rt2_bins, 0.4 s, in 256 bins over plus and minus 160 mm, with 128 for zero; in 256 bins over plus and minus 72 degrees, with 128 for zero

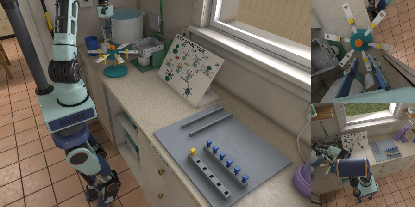R 384 434 254, 1 0 -100, -99 11 -1, 36. Base. Camera -48 -913 793, 39 67 -63, 86 -51 0

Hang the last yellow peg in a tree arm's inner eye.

0 128 60 127 128 129 102 188 128 128 128
